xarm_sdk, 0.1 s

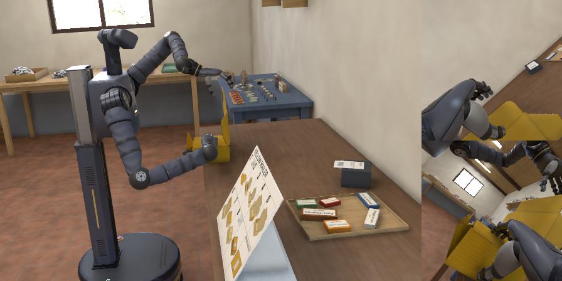R 442 -64 843, 3 72 -69, 2 69 72, 83, tips 15 -2 125, 21 96 125, 4 96 125, -13 96 122, -28 96 107. L 537 -24 1117, 44 -8 -90, -88 18 -44, 72, tips 15 -3 124, 21 -90 125, 4 -91 125, -12 -92 122, -28 -94 107. Base. Camera 386 -2010 1517, 4 95 -31, 100 -6 -6
right.set_servo_cartesian([442.0, -64.0, 842.6, 134.0, 0.3, 177.8])
right.set_gripper_position(738)
right.move_thumb(14.9, -2.2, 124.6)
right.move_index(21.0, 95.8, 125.4)
right.move_middle(4.1, 96.4, 125.3)
right.move_ring(-12.6, 96.4, 121.5)
right.move_little(-27.8, 95.6, 106.8)
left.set_servo_cartesian([536.7, -23.9, 1116.6, -153.7, 0.4, -101.4])
left.set_gripper_position(639)
left.move_thumb(15.3, -3.4, 124.2)
left.move_index(20.9, -90.4, 125.2)
left.move_middle(4.2, -90.9, 125.4)
left.move_ring(-12.4, -91.6, 122.0)
left.move_little(-27.7, -94.4, 107.3)
base.move(0.0, 0.0, 0.0)

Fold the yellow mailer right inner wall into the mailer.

right.set_servo_cartesian([440.7, -64.7, 835.3, 135.3, 0.0, 178.2])
right.set_gripper_position(605)
right.move_thumb(15.0, -2.3, 124.6)
right.move_index(21.4, 88.2, 126.5)
right.move_middle(4.4, 83.7, 125.2)
right.move_ring(-12.6, 96.0, 121.7)
right.move_little(-28.1, 97.1, 106.5)
left.set_servo_cartesian([537.7, -14.1, 1130.9, -156.7, 0.6, -107.8])
left.set_gripper_position(641)
left.move_thumb(15.3, -3.3, 124.2)
left.move_index(20.8, -90.7, 125.2)
left.move_middle(4.2, -91.1, 124.8)
left.move_ring(-12.4, -92.2, 122.0)
left.move_little(-27.9, -92.5, 107.8)
base.move(0.1, 0.0, 0.0)
